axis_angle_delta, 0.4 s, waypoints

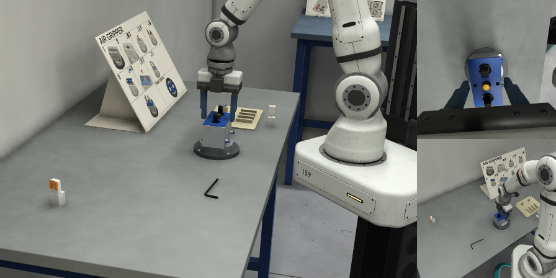R 248 -307 102, 0 0 -100, -65 76 0, 66. Base. Camera 1235 954 681, -56 -74 -37, -80 59 4

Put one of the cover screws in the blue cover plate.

position: 0.0 0.0 0.3; rotation: -0.96 -0.12 -0.25 0.1
base: 0.0 0.0 0.0
